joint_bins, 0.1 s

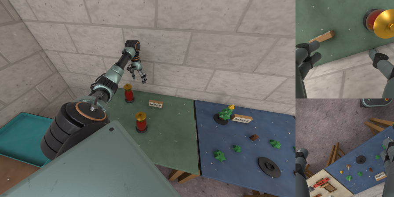R joints 28 104 112 -67 111 113, 342 -462 498, 0 0 -100, 0 100 0, 126, tips 0 -75 146, 12 74 147, -12 74 147. L joints 39 52 65 48 -113 -101, 499 589 254, 1 -12 -99, -13 98 -12, 85, tips 0 52 145, 12 -50 146, -12 -50 147. Torso joints 778. Base. Head 47 47. Camera 107 59 740, 46 51 -73, 74 -68 0

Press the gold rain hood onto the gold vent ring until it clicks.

done
